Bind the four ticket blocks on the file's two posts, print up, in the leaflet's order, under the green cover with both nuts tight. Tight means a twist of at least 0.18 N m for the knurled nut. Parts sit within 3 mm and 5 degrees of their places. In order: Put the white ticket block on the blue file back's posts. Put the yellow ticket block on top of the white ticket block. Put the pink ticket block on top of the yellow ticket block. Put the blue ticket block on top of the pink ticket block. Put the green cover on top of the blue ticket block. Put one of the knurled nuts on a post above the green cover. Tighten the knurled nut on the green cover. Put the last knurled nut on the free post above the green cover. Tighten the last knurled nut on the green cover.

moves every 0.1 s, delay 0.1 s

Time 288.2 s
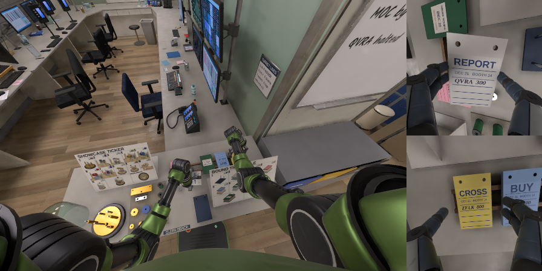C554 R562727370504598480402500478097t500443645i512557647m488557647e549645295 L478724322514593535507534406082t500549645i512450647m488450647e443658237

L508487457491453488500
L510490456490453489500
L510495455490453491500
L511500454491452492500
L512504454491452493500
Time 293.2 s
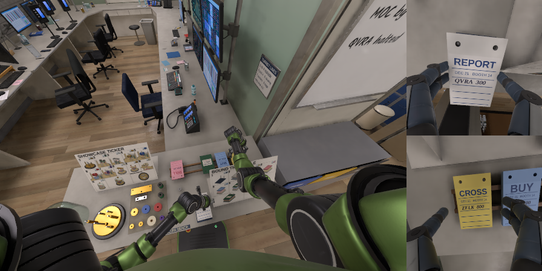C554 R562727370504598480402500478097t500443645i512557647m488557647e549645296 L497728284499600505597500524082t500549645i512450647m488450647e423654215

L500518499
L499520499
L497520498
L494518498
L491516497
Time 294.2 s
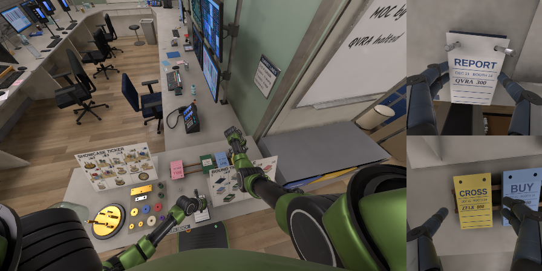C554 R562727370504598480402500478097t500443645i512557647m488557647e548645295 L493741283499600505597500524082t500550645i512451646m488450647e424654215

L492503497
hold
hold
L499501499t500474498i500519499m500519499
hold
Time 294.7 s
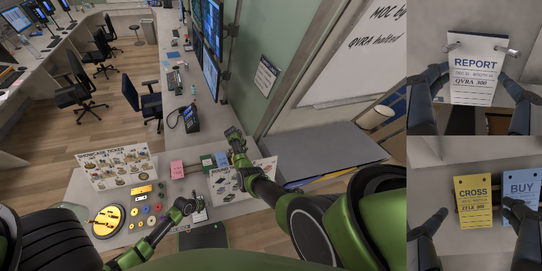C554 R562727370504598480402500478097t500443645i512557647m488557647e548645296 L490742283499600505597500524082t500550645i512451646m488451647e424653213

L499501499
hold
hold
R500510498 Lt500487500i500509500m500510500
R501521496499500499500 Lt500499500i500500501m500500501
R501531496 Lt500501500i500498500m500498500
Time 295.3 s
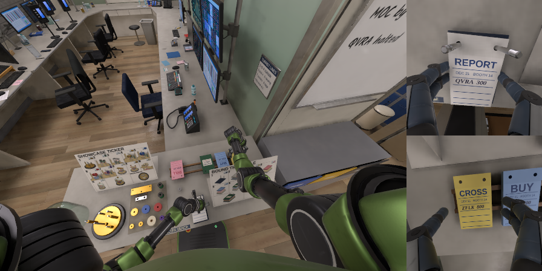C554 R562727370504598480402500478097t500443645i512557647m488557647e548645296 L490742282499600505597500524082t500550645i512451646m488451647e424653213

R501533496498500499500 L499499499t500502500i500497500m500497500
R501528497 L499491499t500503500i500496500m500496500
R501520497 L499481500500501500500t500507500i500493500m500493500
L494475501503506500500t500507501i500495500m500495500
R500504498 L486476503508513501500t500504501
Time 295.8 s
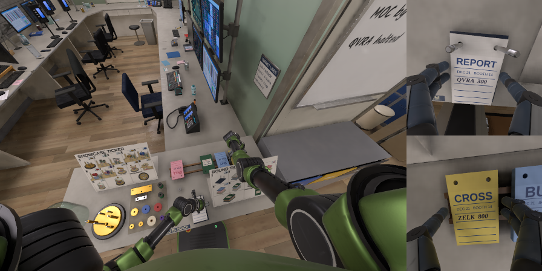C554 R563739369506597478402500478097t500443645i512557647m488557647e548638305 L490741282499600505597500524090t500554645i512447647m488447647e424653212

L473479505514524503500t500500501
L463482509520533505500
L454483512523541508500
L449484514524545512500
L444483516523549517500
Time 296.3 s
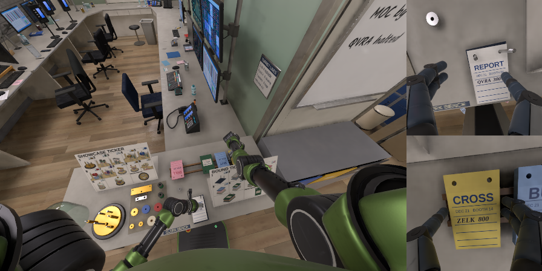C554 R563741369505597478402500478097t500443645i512557647m488557647e548637306 L481732285499598521600502497098t500559646i512443647m488443647e424649201

L441483517521551523500
L438482518517552529500
L436482518512551533500
L436483518507549536500
L438483518504545536500
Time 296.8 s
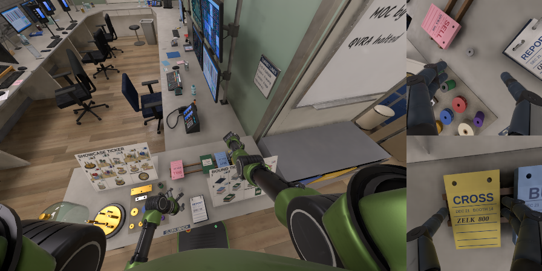C554 R563741369505597478402500478097t500443645i512557647m488557647e548637306 L457725293499586551570537439098t500559646i512443647m488443647e441647192

L448486515501537531500
L461489511500527524500
L477493506499515515500
L489496503500507508500
hold
